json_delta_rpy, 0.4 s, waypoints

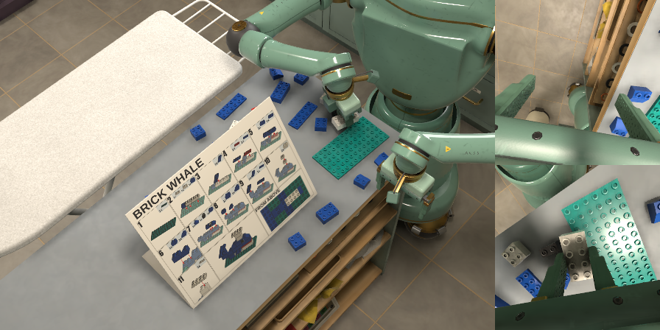R 395 -66 905, -16 8 -98, 51 86 -1, 30. L 554 165 914, -1 1 -100, -20 -98 0, 110. Base. Camera 1298 337 2179, -42 -36 -83, -54 84 -8

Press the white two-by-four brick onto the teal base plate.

{"right": {"position": {"x": 0.2, "y": 55.0, "z": -17.7}, "rotation": {"roll": 0.6, "pitch": -0.3, "yaw": 13.3}, "grip": 0.19}, "left": {"position": {"x": 0.0, "y": -0.2, "z": -0.1}}, "base": {"forward": 0.0, "left": -0.1, "turn_left": 0.0}}
